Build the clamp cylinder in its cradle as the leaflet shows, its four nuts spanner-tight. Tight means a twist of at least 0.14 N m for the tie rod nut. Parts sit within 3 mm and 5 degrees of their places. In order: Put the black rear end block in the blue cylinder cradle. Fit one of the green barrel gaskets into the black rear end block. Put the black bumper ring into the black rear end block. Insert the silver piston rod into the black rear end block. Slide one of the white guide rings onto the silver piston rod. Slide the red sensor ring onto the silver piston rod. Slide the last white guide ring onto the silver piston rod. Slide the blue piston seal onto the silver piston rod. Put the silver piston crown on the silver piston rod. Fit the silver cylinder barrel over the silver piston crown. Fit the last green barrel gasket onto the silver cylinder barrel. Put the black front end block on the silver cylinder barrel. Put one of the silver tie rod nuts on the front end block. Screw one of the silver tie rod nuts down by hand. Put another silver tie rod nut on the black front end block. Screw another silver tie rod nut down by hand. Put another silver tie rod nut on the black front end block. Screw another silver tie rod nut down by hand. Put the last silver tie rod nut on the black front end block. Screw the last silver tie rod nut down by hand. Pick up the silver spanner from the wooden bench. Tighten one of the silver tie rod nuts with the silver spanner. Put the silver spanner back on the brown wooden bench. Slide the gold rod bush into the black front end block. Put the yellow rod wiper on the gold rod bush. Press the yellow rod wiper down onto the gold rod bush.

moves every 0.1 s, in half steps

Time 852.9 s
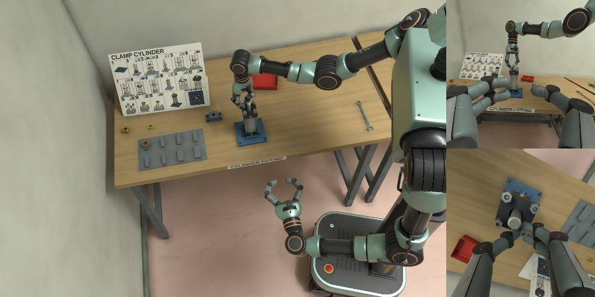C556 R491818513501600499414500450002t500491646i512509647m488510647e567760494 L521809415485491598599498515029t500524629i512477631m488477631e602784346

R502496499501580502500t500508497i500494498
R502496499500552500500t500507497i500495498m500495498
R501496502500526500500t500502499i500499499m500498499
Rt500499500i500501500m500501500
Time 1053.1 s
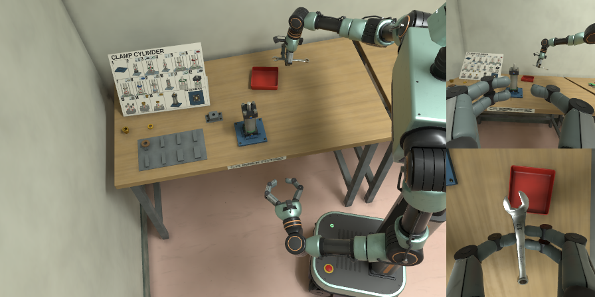C556 R538826578480598498491500600010t500486629i512513630m488512630e617759538 L521809416485491598599498515029t500524629i512477631m488477631e602784346

hold
hold
hold
R500496489500502500500
R500494481499502498500
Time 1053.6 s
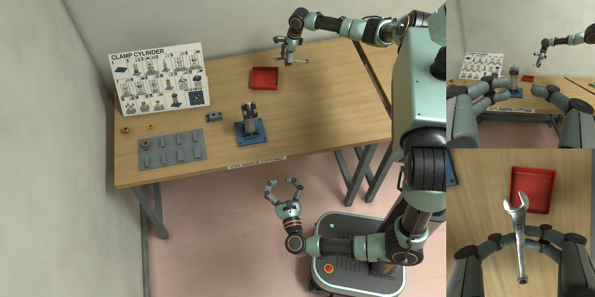C556 R538826577480598499492500600010t500486629i512513630m488512630e618759538 L521809416485491598599498515029t500524629i512477631m488477631e602784346

R500494468501504496500
R499494460501506496500
R497492450501506496500
R497490444498506494500
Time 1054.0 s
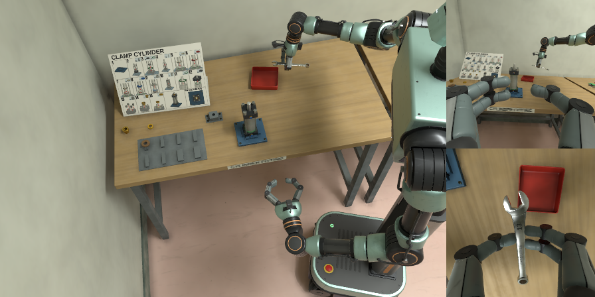C556 R537826570482598499495500600010t500486629i512513630m488512630e619761536 L521809416485491598599498515029t500524629i512477631m488477631e602784346

R498490439500508494500
R498490439500508494500
R496488440499508492500
R495488438497508492500
